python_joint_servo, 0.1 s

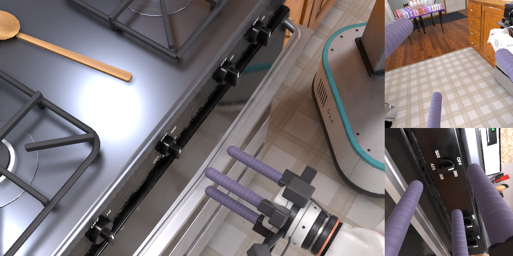R joints 79 -20 -82 90 25 -73 3, 402 -674 844, -70 -72 0, 36 -35 86, 66. L joints 146 52 37 129 104 -20 22, 573 16 1043, 48 -87 -7, -87 -49 7, 116. Torso joints 543. Camera 728 -753 1622, -46 6 -88, 18 98 -3
right.servo_j([1.376, -0.345, -1.437, 1.576, 0.442, -1.283, 0.054])
right.gripper.move(0.066)
left.servo_j([2.555, 0.913, 0.649, 2.251, 1.822, -0.347, 0.379])
left.gripper.move(0.116)
torso.move(0.543)

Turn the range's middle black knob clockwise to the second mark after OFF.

right.servo_j([1.371, -0.314, -1.435, 1.588, 0.424, -1.229, 0.037])
right.gripper.move(0.057)
left.servo_j([2.555, 0.912, 0.649, 2.251, 1.823, -0.347, 0.378])
